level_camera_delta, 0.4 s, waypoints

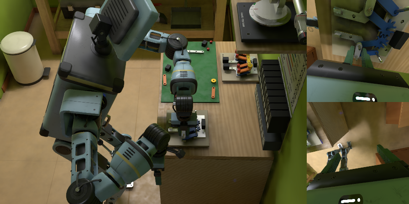R -45 1341 803, 0 100 0, -5 0 -100, 110. L 62 1518 1091, 0 100 0, 100 0 -5, 23. Base. Camera 1563, -4 76 64, 100 5 0

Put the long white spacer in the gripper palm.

R500500500 L500479502500500500500 B500500500
